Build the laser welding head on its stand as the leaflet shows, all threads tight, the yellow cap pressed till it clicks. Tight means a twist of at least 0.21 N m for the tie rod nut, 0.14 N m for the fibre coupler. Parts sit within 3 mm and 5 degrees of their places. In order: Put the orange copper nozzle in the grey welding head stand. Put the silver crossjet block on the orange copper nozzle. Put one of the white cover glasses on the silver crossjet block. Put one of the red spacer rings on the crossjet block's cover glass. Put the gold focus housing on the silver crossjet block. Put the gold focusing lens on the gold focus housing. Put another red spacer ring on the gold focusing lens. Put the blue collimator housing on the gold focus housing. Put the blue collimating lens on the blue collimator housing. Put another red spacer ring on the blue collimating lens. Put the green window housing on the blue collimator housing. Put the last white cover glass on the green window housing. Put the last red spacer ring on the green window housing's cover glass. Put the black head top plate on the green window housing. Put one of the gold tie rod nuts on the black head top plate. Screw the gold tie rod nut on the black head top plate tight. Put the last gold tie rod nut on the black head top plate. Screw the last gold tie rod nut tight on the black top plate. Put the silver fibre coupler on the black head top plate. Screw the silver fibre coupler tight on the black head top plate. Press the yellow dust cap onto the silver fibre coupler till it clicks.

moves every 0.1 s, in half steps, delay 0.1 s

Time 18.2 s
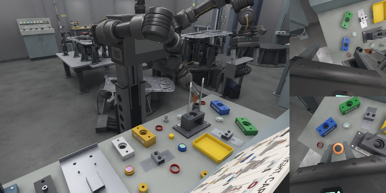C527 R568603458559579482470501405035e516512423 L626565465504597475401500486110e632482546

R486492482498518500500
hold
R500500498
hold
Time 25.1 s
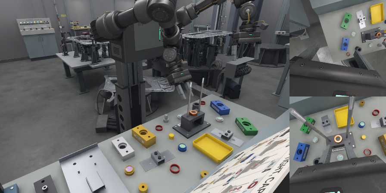C527 R551593434536579450419500442041e520492432 L626557465504597474401500486110e632473546

R502456500e482454481 L502458502e487446478
R504460499e484456481 L502460502e487448478
R502464502e486462481 L502464502e489452478
R502474502e488472480 L502476502e491458475
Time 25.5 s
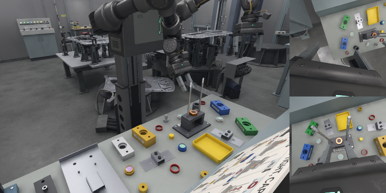C527 R550585434536579450419500442041e520485432 L626549465504597475401500486110e631466546

hold
hold
L504502501
hold
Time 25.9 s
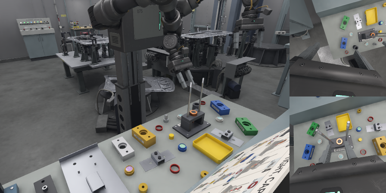C527 R550582434536579450419500442041e521482432 L625546466504597475401500486110e632462546

hold
R489502498500492500535
R476506491498484500500
R459510480498474498500
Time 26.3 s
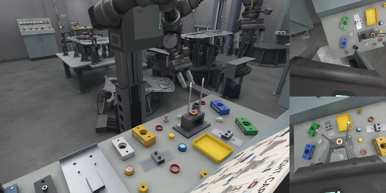C527 R550581434537579451420500440041e520481431 L626545466504597474401500486110e632462546

R448512476498468498500
R441514473500464498500
R442514475500464498500
R447510480499466496500
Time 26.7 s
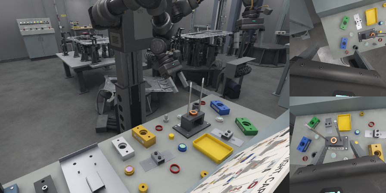C527 R540583429547578459435500424076e505486416 L626545466503597474401500486110e632462546

R450508484499466496500
R450508484499466496500
R446506478497468496500
R444506475497466496500e225592512
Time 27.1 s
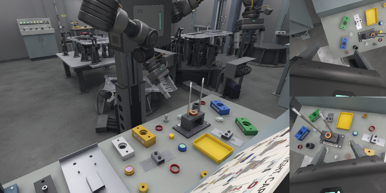C527 R528586424557577472455501411076e463503395 L626545465503597474401500486110e632462546

R440506476499462496500
R433508473499462494500
R422514467500464492500
R414520461500470492500
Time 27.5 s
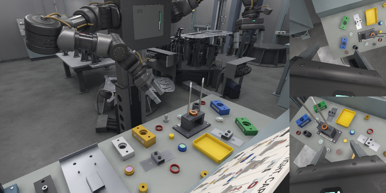C527 R514588418564575486479499402076e419516399 L626545465504597474401500486110e632462546

R413530457
R420540458501500496500
R435542464501516496500
R450540467499528496500
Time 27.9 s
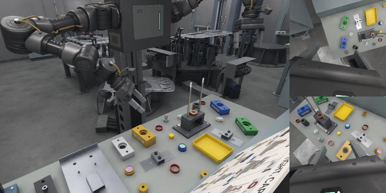C527 R496594409569573494491500400076e394517412 L625545465504597474401500486110e632462546

R462540473498536498500
R468540476500540498500
R473536479500540498500
R473536479500540500500
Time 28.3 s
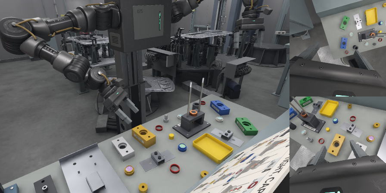C527 R487602402567571478468500405076e388519417 L626545466504597474401500486110e632462546

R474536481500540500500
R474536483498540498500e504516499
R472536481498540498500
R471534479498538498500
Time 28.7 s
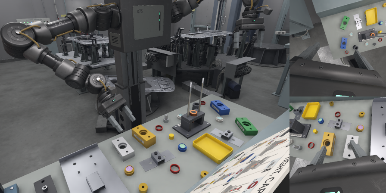C527 R480610397558571459442500418076e389523417 L626545465504597474401500486110e632462546

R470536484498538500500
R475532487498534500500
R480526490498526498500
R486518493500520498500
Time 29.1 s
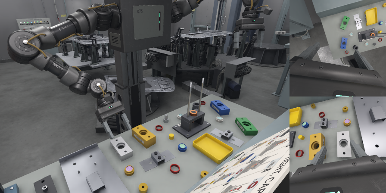C527 R474616393545570445423500437076e393530416 L626545465504597474401500486110e632462546

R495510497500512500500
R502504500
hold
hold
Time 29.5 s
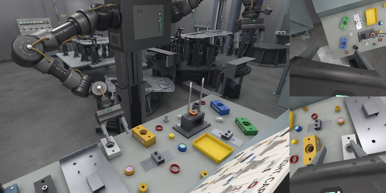C527 R472619392540570441417500444076e394532415 L626545465504597474401500486110e632462546

R482504504498504500485
R463508508498508500500
R449510511500512500500
R451512512500512500500
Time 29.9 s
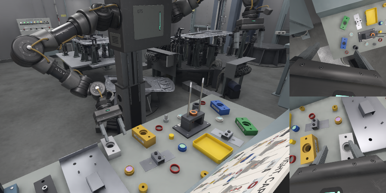C527 R466620392538570439415500448061e391532418 L626545465504597475401500486110e632462546

R465522509
R482534504498504500500
R496538501
R502536502
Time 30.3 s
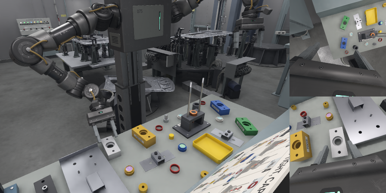C527 R460624393535570437412500452061e391534419 L625545466504597474401500486110e632462546

R503524504
R503510504
hold
hold
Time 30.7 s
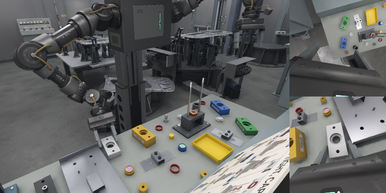C527 R460629393535569437412500452061e393538418 L626545465504597475401500486110e632462546

R503502504500500500481
hold
hold
hold
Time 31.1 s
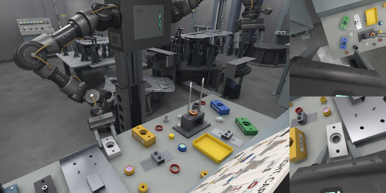C527 R460629393535569437412500452052e393538418 L626545465504597474401500486110e632462546

hold
hold
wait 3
R503484504
R505468503500498500500
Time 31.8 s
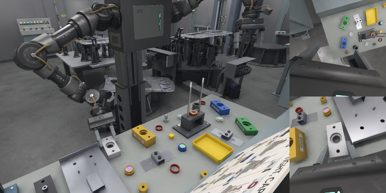C527 R460629393535570437412500452052e393538418 L626545465504597474401500486110e632462546

R513454505498492500500
R520450508498488500500
R522456510498488498500
R518470508498490498500
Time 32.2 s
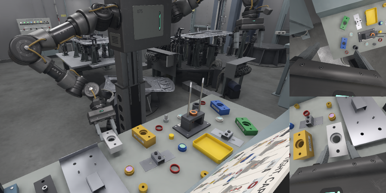C527 R462620394538570439415499447052e390532419 L626545465504597475401500486110e632462546

R511486506
R505494503
hold
hold
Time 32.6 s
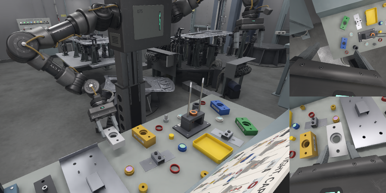C527 R463617394540570440417500444052e388529420 L626545465504597475401500486110e632462546

R516484507500492498500
R531466512500484498500
R544444515498476500500
R555426519498470500500
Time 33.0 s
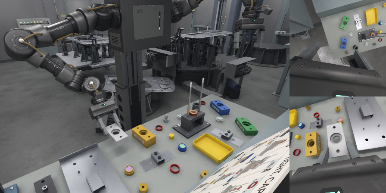C527 R467613395545570444422500438052e387527420 L626545465504597475401500486110e632462546

R560418522500464498500
R564416523500462498500
R566414521500462500500
R565414519500462500500
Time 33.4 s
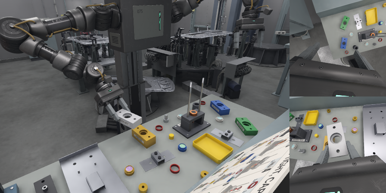C527 R479596400558569457440500420052e383519421 L626545465504597475401500486110e632462546

R563414518500462500500
R565414519500462498500
R568416523500462500500e515474483
R570418524500462500500
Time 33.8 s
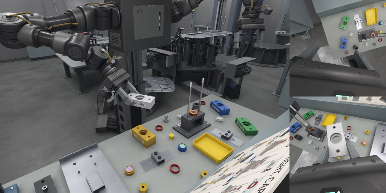C527 R491579403567569474465500406052e385514419 L626545465504597475401500486110e632462546

R575424525500462500500
R577436527500462498500
R579442528500462498500
R579448528500462498500
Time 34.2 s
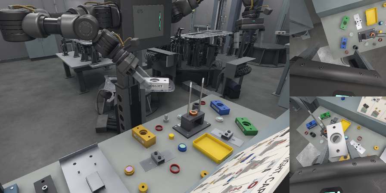C527 R506564408572570494492499400052e396509410 L626545465504597475401500486110e632462546

R582462530500462500500
R584478530500462500500
R592492530500462498500e568496472
R594504531500462498500e574500474
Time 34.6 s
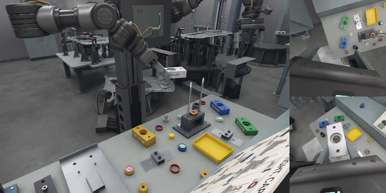C527 R523557414570570514520499402052e414506401 L626545465504597475401500486110e632462546

R599512534500462498500e583506475
R595518533500464500500e588510482 Le485490477
R590518530500466500500e583510487
R576518523500470498500e566512494
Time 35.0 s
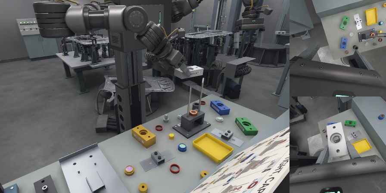C527 R543560420563570533547500412052e437505395 L626545465504597475401500486110e632462546

R552522516500480498500e538516496
R527528511500490500500e510518500
R509520506e489514498
R500510502502498498500e478508501 Le487490476
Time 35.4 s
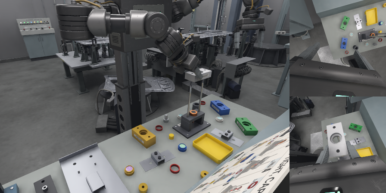C527 R553565423558570541558500418052e452507394 L626545465504597475401500486110e632461546

Re471502498
R500502502500500500500 Le489498478
R502500502
hold
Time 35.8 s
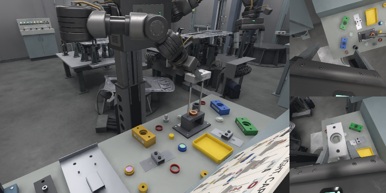C527 R552566423559570541558499419052e452508394 L625545465504597475401500486110e632461546

hold
hold
R498500502
hold
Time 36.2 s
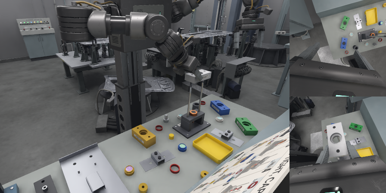C527 R552566423559570541558499419052e453508394 L626545465504597474401500486110e632462546

hold
hold
R503502504502500500500
R503506504
R502510502
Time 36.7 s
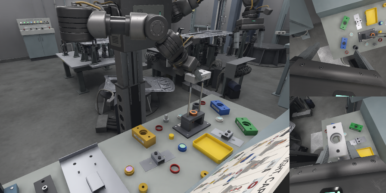C527 R552566423558570542558500419052e452508394 L626545465504597475401500486110e632462546

R502510502
R502510502
R502508502
hold
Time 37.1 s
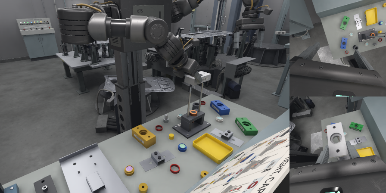C527 R552568423559569542558500419052e453510394 L626545465504597475401500486110e632462546

hold
hold
R498508502499500496500
R496516503498500492500
R496524503
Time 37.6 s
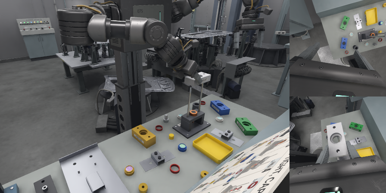C527 R552570423560568541558498419052e451512394 L626545465504597474401500486110e632462546

R498526502
R498538502
R496548503
R496560503
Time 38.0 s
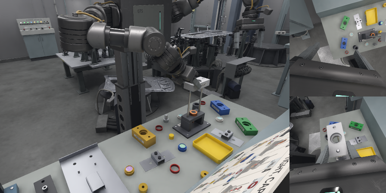C527 R552576423561568541558497419052e451515394 L626545465504597475401500486110e632462546

R495572503
R496580503
R496580503e493540506
R496578503e493534506
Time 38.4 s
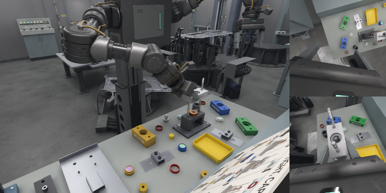C527 R552591423561567541558497419052e452523395 L626545465504597475401500486110e632462546

R496574503e489534506
R496562503e489534506
R496548503
R496532503
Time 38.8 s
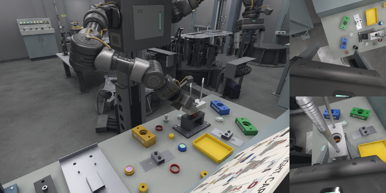C527 R552606423561568541558497419052e455532397 L626545465504597475401500486110e632462546

R496522503
R496512503
hold
hold
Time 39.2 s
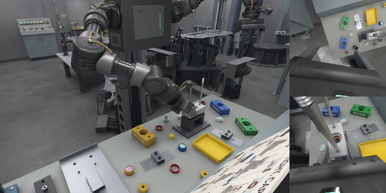C527 R552608423561568541558497419052e455534398 L626545465504597475401500486110e632462546

R498508502501500504500
R500512502501500506500
R502512502
R505508503502500502500
hold
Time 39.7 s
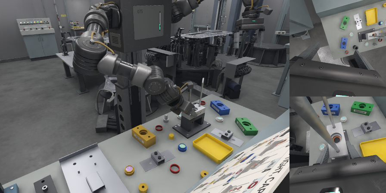C527 R552610423559569542558499419052e457534398 L626545465504597475401500486110e632462546

hold
hold
R502504502498500502514
hold
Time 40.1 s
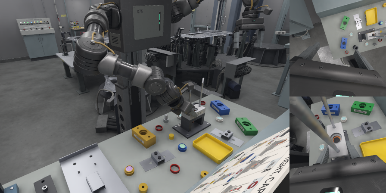C527 R552610423559569542558500419052e457534398 L626545465504597475401500486110e632462546

hold
hold
hold
hold
hold
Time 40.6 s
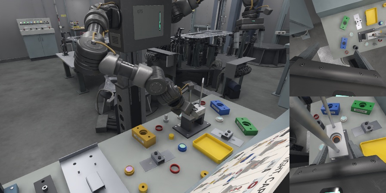C527 R553611423559569542558500419066e458534398 L626545465504597475401500486110e632462546

L502502502
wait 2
R489488494 L497520495498498500460
R474472483 L487542488494496499460
R461460469500502500500 L477564480489494498460
R453460463500506500500 L470580474487494499460
